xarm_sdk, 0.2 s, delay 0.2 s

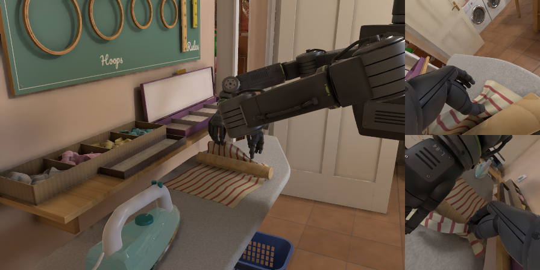R 573 -151 964, 0 -1 -100, -1 100 -1, 0, tips 12 44 100, 18 47 106, 3 47 106, -10 40 103, -24 41 92. L 453 -176 934, 0 2 -100, 0 100 2, 48, tips 12 -10 105, 18 -71 106, 3 -70 106, -11 -70 102, -23 -71 92. Base. Camera 37 911 1366, 48 -82 -30, -87 -50 0
right.set_servo_cartesian([572.7, -150.7, 964.1, -179.7, 0.0, -179.7])
right.set_gripper_position(0)
right.move_thumb(12.3, 43.6, 100.1)
right.move_index(18.1, 46.7, 105.7)
right.move_middle(3.2, 47.2, 106.0)
right.move_ring(-10.1, 40.0, 102.6)
right.move_little(-23.6, 41.0, 91.6)
left.set_servo_cartesian([453.1, -175.5, 933.7, 179.0, -0.1, 179.9])
left.set_gripper_position(509)
left.move_thumb(12.4, -9.6, 104.8)
left.move_index(17.5, -70.6, 105.6)
left.move_middle(3.1, -70.2, 105.6)
left.move_ring(-10.7, -69.6, 102.3)
left.move_little(-22.8, -70.5, 92.0)
base.move(0.0, 0.0, 0.0)

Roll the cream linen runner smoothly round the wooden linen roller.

right.set_servo_cartesian([572.7, -151.0, 964.0, -179.7, -0.1, -179.6])
right.move_thumb(19.2, 73.3, 76.1)
right.move_index(15.9, 20.9, 91.3)
right.move_middle(4.3, 32.3, 97.5)
right.move_ring(-10.1, 39.9, 102.5)
left.set_servo_cartesian([464.5, -175.3, 921.5, 174.2, 0.0, 179.9])
left.set_gripper_position(437)
left.move_thumb(12.6, -12.0, 104.8)
left.move_index(17.5, -68.2, 105.6)
left.move_middle(3.2, -66.7, 105.6)
left.move_ring(-10.7, -66.6, 102.3)
left.move_little(-22.8, -68.5, 92.1)
